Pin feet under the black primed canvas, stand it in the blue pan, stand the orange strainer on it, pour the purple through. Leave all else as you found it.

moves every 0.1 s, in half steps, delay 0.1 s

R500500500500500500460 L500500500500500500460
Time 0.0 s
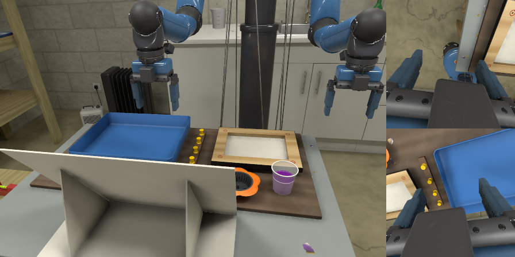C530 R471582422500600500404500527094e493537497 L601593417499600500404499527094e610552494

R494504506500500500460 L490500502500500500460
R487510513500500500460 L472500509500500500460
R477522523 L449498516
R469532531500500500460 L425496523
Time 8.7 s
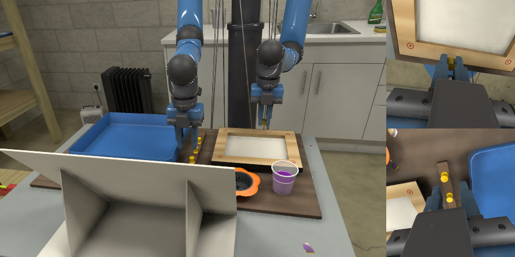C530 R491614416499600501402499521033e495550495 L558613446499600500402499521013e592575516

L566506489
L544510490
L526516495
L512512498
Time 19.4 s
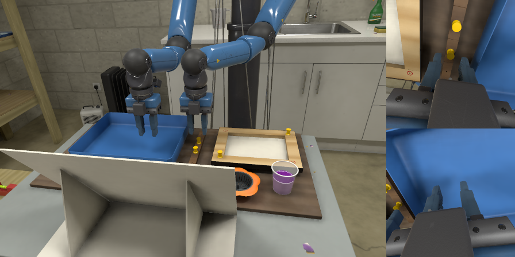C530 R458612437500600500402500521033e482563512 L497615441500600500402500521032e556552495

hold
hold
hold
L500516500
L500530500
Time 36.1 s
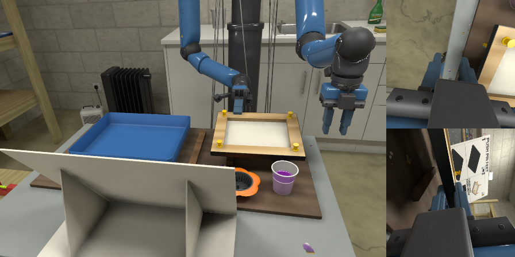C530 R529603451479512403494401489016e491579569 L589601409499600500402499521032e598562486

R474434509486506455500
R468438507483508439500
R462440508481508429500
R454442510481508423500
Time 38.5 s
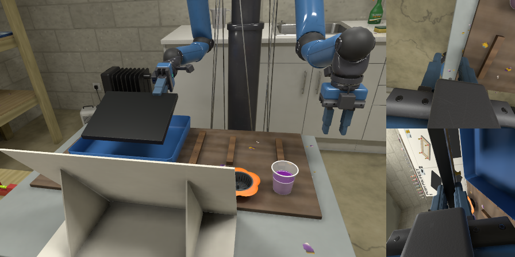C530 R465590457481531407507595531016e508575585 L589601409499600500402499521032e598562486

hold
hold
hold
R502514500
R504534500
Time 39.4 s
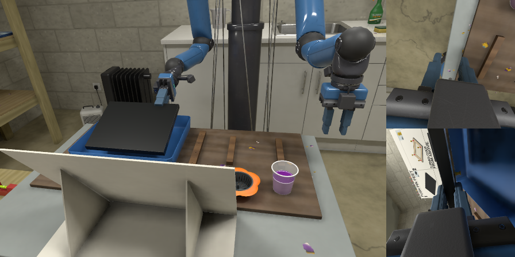C530 R466602458481531407507595530016e508575586 L589601409498600499402499519032e598562486

R500526502 L482500497491458518500
R500518500500500500540 L476498497487444525500
R500510498500500500540 L474498495485438527500
R500504498500500500540 L474498493485434529500
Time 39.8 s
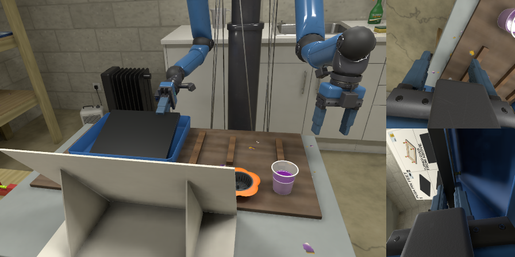C530 R466608458481531407507595531016e508575585 L584601408484598486404481479068e599566492

R502504500500500500540 L472498493485434531500
R500500500500500500537 L472498493487434533500
L472500493491436536500
R500500500 L474502495496438540500
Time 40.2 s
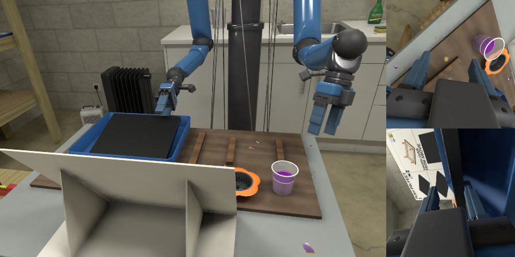C530 R466608458481532407507595531059e507575585 L578600406474591468429459443068e600571502

R502504498508498500500 L474504495500440544500
R502510498516498497500 L474504495502442548500
R502514498522500495500 L476506495506446550500
R502518500524502495500 L478508495508450554500
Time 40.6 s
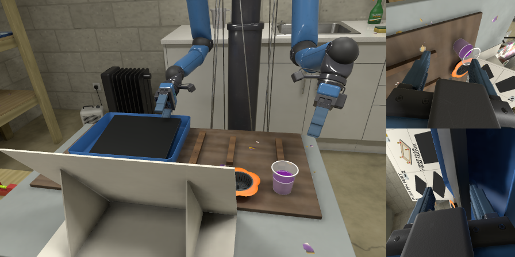C530 R466610457482539410508592539060e506576583 L572601405462580454478444420068e601574510

R498520500524502495500 L478508495508454558500
R498522500524500495500 L478508497508454558500
R498522500524500495500 L478506497508454558500
R498524498524500495500 L478504497508456558500
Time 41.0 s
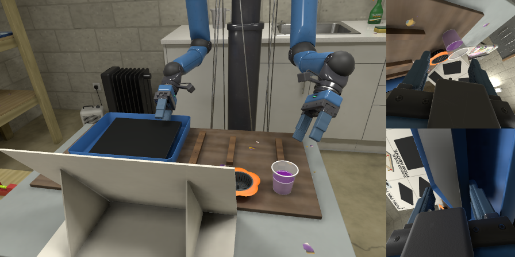C530 R466615457484556419512583555060e504577579 L567603404449564442533452418068e602577518

R498524498522500495500 L478508495510458558500
R498520500518500497500 L480516491510458556500
R502504508512500498500 L481530485508466548500
R503484514 L481540481508478538500
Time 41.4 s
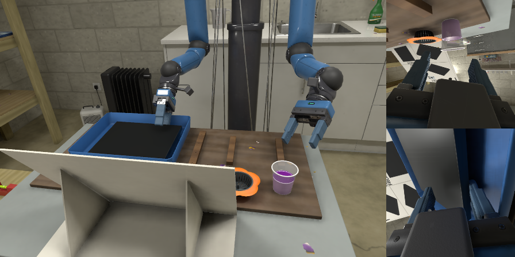C530 R465620457485568428514573567060e502578575 L563606402446546429572482433068e601578523

R503476518 L485540479505486528500
R505470518500498502482 L489532480503490518500
R507454516502494504500 L494518488502496508500
R506440508504486510500
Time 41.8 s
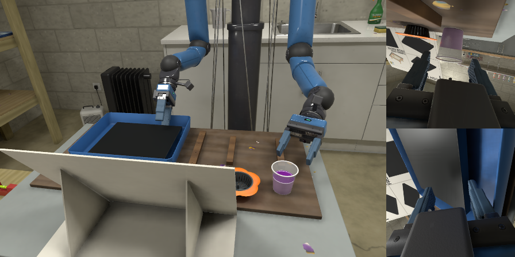C530 R467612462486569429512572568060e504577578 L560614397445538425580499441068e601577519

R513446487515466525500 L500500500500500500500
R523460469524444541500
R536474450526426551500
R549484438526414555500
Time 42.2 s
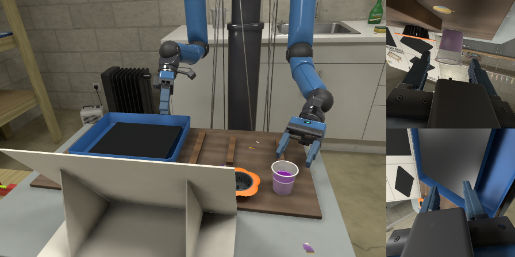C530 R470603458491575434473562574042e499579567 L560614397445538425581499441068e601577519

R559494434524410557500 L500500500
R565500433520406555500
R567500435518404553500
R566500439516404551500
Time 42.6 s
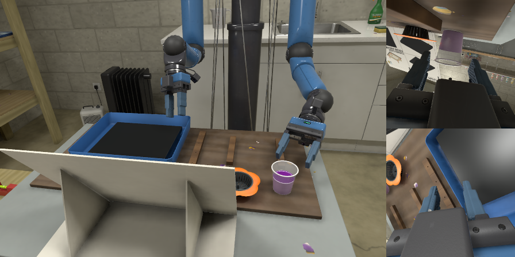C530 R484602443499584445411524538042e496578547 L559614397446538425580499441068e601577519

R565506437514402549500
R565510433514402545500
R563510431514400543500
R561510429512398542500
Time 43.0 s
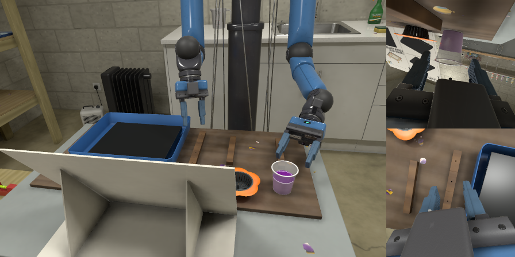C530 R498604428504590457407488466042e497573527 L560614397446538425581499441068e601577519

R561512429512398540500
R561514429510398538500
R557522432507404534500
R551530438505414530500
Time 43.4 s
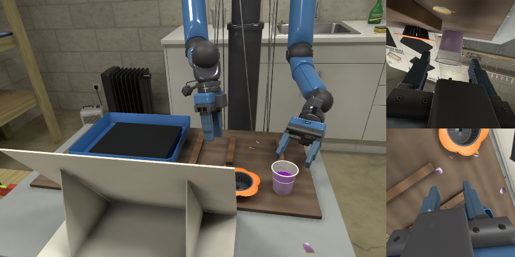C530 R512607412505595469465473410042e503561507 L560614397446538425581499441068e601577519

R540532450501432524500
R528528463499454516500
R515516481498476506500
R504504496
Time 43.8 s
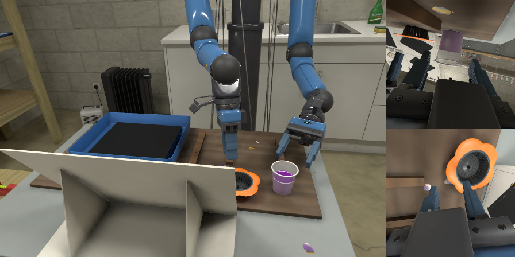C530 R520614402504596473514473405042e507551496 L560614397446538425580499441068e601577519

R498500500
hold
R500502498 L498500498
R500518494 L491508486
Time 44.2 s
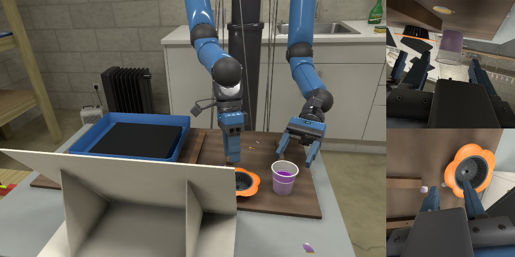C530 R520614401504596473514472405042e507551496 L559614397445538425580499441068e601577519

R502532490 L481516473
R502534490 L472520463
R502532490 L470522461
R502528492 L475518469
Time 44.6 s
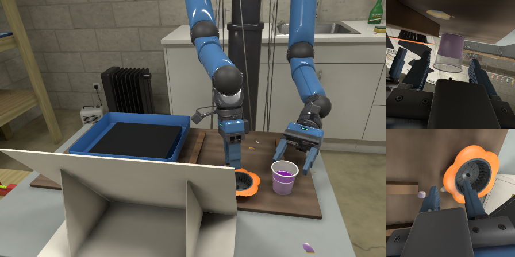C530 R520621399504596473514472405042e507547492 L555618391445538425580499441068e598574509

R502522496498500500460 L481514475
R500512498498500500460 L485510481
R500504500500500500460 L489506484500500500482
L494504490
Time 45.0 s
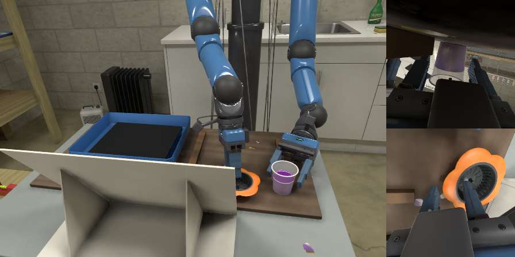C530 R520625398504596472514472405040e508544490 L551621385445538425580499441068e596571502

R500500500500500500467 L496504496
hold
hold
hold
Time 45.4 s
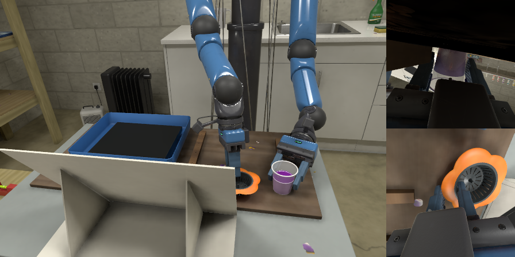C530 R520625398504596472514472405026e508544490 L550622384445538425581499441054e596571501

R500496500
R500478500
R498458500 L500496500
R494442502 L500480498
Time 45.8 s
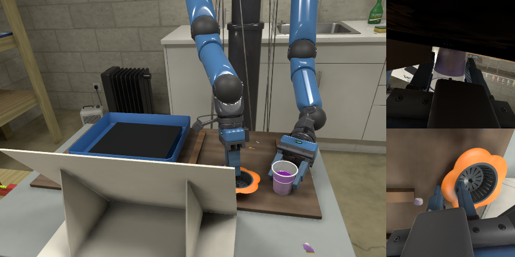C530 R520622398504596472514472405026e507546492 L550622384445538425580499441054e596571502

R488434508500502500500 L500456498
R469440525500508500500 L500436500
R448454542500514500500 L496424504500502500500
R432476555502516500500 L481426515498506500500
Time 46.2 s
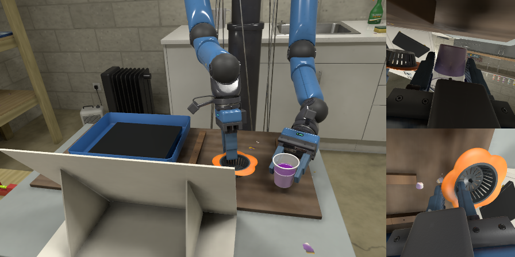C530 R515609402503596472510471405025e504555500 L550611384445539426580499440053e597572505

R422496561502518500500 L459442528498512500500
R416506561500518500500 L436468541500520502500
R416506561500518502500 L420486551500526502500
R419502563502518502500 L414496556500528500500
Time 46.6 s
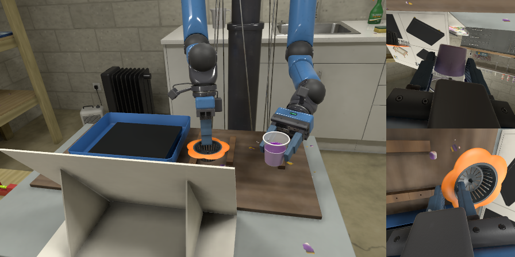C530 R498607415499596471497471404025e497565512 L539601391437538432573499432053e595574509

R421498565502518500500 L414498556500528500500
R421498567500518500500 L414498554500528502500
R419498567500518500500 L414500554500528500500
R419498567500518500500 L414500552500528500500
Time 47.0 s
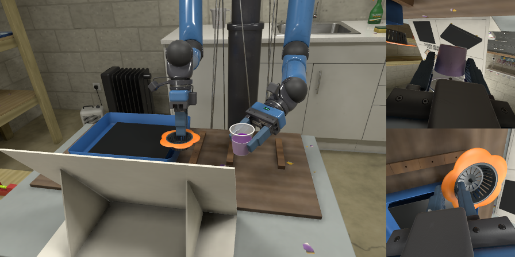C530 R480607430495596472484472406025e492571524 L520601403424538447557499418053e591573509

R419500565500520502500 L414500552500528500500
R421500565502520502500 L414498556500528500500
R425500565502518500500 L414498558500528500500
R432504561500516500500 L416498557500528502500
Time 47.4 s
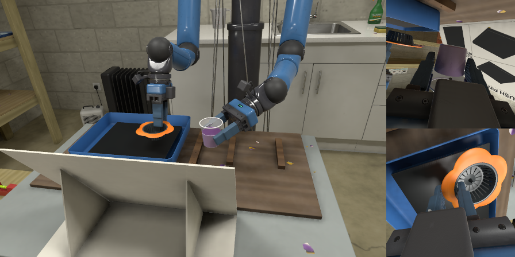C530 R463606445491596473470472409025e489575534 L500601415415538464538499408053e586571507

R444510552500514500500 L416498553500526502500
R465520533500508502500 L418500551500526500500
R483526515500504502500 L422498547500526500500
R494518504 L437498535500520500500
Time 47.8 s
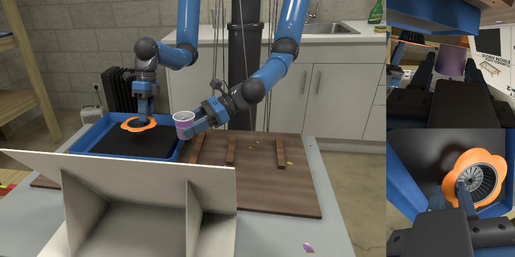C530 R452610454489596474462472412025e489576540 L479601428409538485516499401053e578568502

L457500524500514500500
L481500515
L496500506500502500500
hold
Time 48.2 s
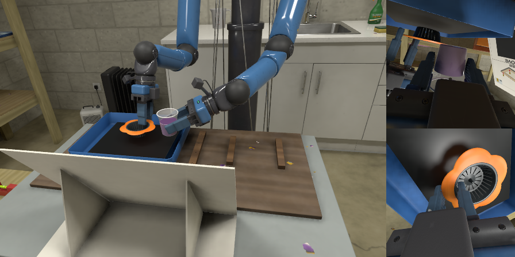C530 R452611454489596474462472412025e489576541 L473601432408538491510499400053e574565500

hold
R498506500502500498500
R494512500506500496500 L500498498
R494512500506500496500
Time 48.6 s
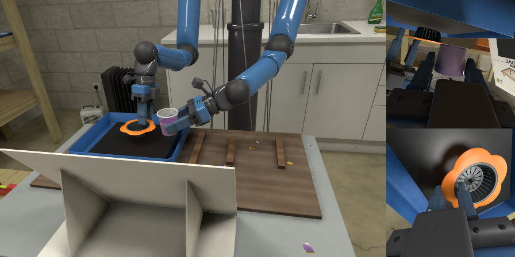C530 R452612454490596475462473412025e488576539 L473601432408538491509499400053e574565500

R496510502506500498518
R498508502
R500504500
hold
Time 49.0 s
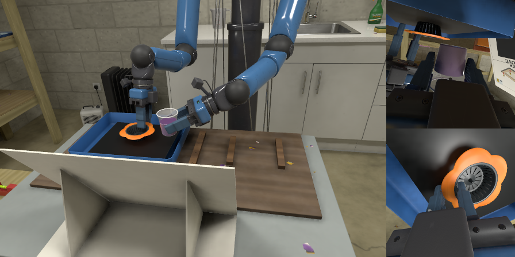C530 R451615454491597479462477411025e487576538 L473601432408538491509499400053e574565500

hold
hold
hold
hold
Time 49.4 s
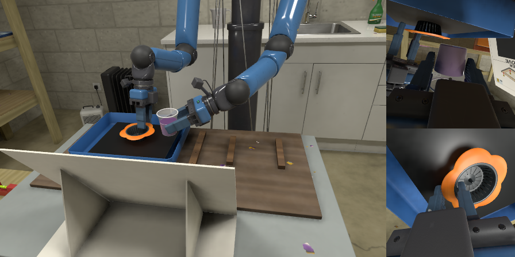C530 R451615454491597479462477411040e487576538 L473601432408538491509499400053e574565500

R500496502
R502482506
R502464510
R497446514500502498500
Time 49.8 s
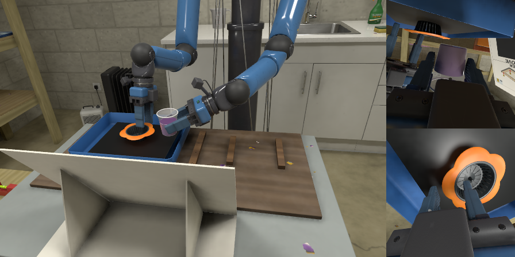C530 R451611456491597478462477411043e487576538 L473601432408538491509499400053e574565500

R487438521500504498500 L498498502
R461450526500508500500 L484498503494500496500
R433466531500512500500 L468498503488500492500
R411476536500516500500 L452496506482500489500
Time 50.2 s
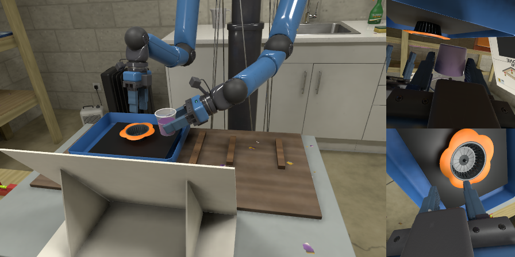C530 R443600461490597479456477413043e484575537 L470601432409540489509494401053e572564500

R403482536500516500500 L442496508475500485500
R407484532500516500500 L438496509475500485500
R415482526500516502500 L440496506475500485500
R435486519502512502500 L454494502480500489500
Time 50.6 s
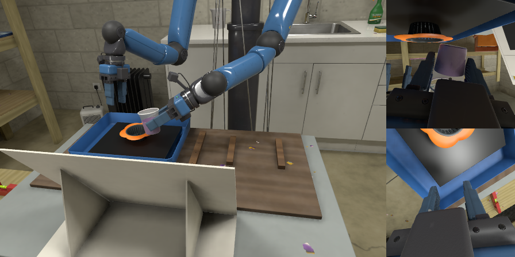C530 R420595469488597480445476420043e476573535 L455600434414548480507473404053e563560500

R458490512502508500500 L468494501486498493500
R480494507 L484496503
R494496502500502502500 L496496502498500498500
hold
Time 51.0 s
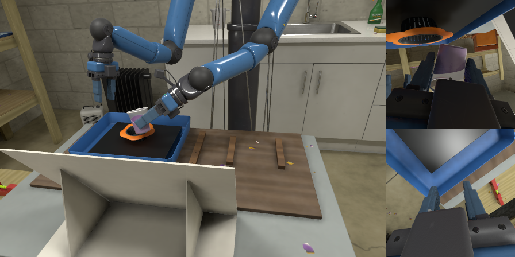C530 R416595470487597481442477422043e473571534 L452600434416549478507468405053e560558500

hold
hold
hold
L500498496490500494500
L502496492480500489500
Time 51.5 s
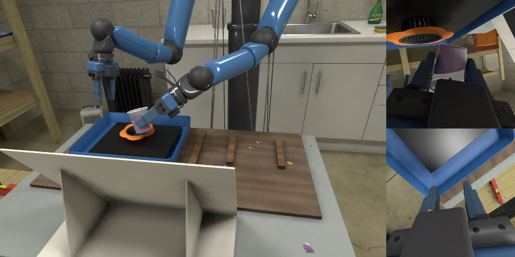C530 R416595470487597481442477422043e473571534 L452600434416550477506467406053e560558500

L504494492473500485500
L504494492471500481500
L504494494471500483500
L504494496473500485500
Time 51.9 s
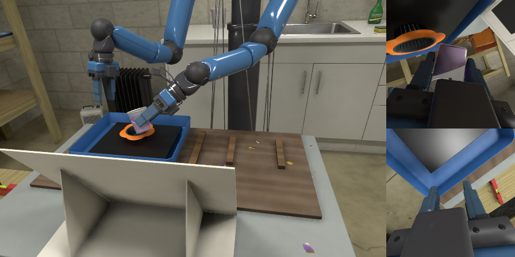C530 R416595470487597481442477422043e473571534 L452599432423554467501448414053e559559503

L504496498475500485500
L502498498475500485500
L502498498477498485500
L502498500477498487500
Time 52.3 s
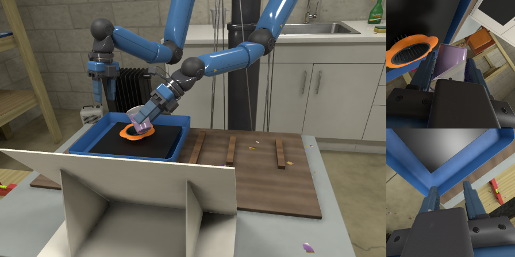C530 R416595470487597481442477422043e473571534 L453598431430555455493432427054e558560505

L500498502477500487500
L502500500477500487500
L502498500477500487500
L500500500479500487500
